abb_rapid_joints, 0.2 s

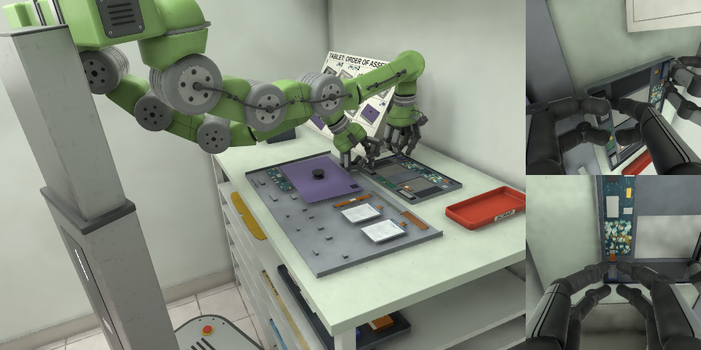R joints 12 60 12 24 144 116 -29, 699 -316 32, 3 5 -100, -93 37 -1, 7, tips 19 -11 146, 18 11 146, -18 11 147, -18 -11 146. L joints -43 43 4 61 154 90 -16, 587 -280 19, 38 -37 -85, 73 -44 52, 0, tips 0 0 147, 18 -11 108, -18 -11 108, -18 11 109. Torso joints 642. Base. Camera -306 -848 540, 58 68 -45, 72 -68 -12
T_ROB_R: MoveAbsJ [12.1,60.4,11.5,24.1,144.2,116.5,-28.8], vmax, fine, tool0;
T_ROB_R: g_MoveTo 6.5;
T_ROB_R: Set_thumb [18.5,-11.4,146.2];
T_ROB_R: Set_index [18.4,11.2,146.4];
T_ROB_R: Set_middle [-18.4,11.0,146.8];
T_ROB_R: Set_ring [-18.4,-11.1,146.4];
T_ROB_L: MoveAbsJ [-43.0,42.6,3.9,61.0,154.5,89.8,-16.4], vmax, fine, tool0;
T_ROB_L: g_MoveTo 0.0;
T_ROB_L: Set_thumb [0.3,0.0,146.6];
T_ROB_L: Set_index [18.4,-11.1,108.5];
T_ROB_L: Set_middle [-18.4,-11.0,108.2];
T_ROB_L: Set_ring [-18.4,11.0,108.6];
Set_torso [641.8];
Set_base [0.0,0.0,0.0];

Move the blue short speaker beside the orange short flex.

T_ROB_R: MoveAbsJ [12.0,60.1,11.5,24.8,145.6,116.1,-28.4], vmax, fine, tool0;
T_ROB_R: g_MoveTo 6.7;
T_ROB_R: Set_thumb [18.5,-11.6,146.3];
T_ROB_R: Set_index [18.4,11.5,146.5];
T_ROB_R: Set_middle [-18.4,11.3,146.9];
T_ROB_R: Set_ring [-18.4,-11.9,146.9];
T_ROB_L: MoveAbsJ [-42.9,43.4,2.6,58.9,155.1,88.6,-15.9], vmax, fine, tool0;
T_ROB_L: Set_thumb [3.7,-6.5,145.2];
T_ROB_L: Set_index [18.4,-11.5,108.4];
T_ROB_L: Set_middle [-18.4,-10.8,107.9];
T_ROB_L: Set_ring [-18.4,11.1,108.8];
Set_torso [641.0];
Set_base [0.1,0.0,0.0];
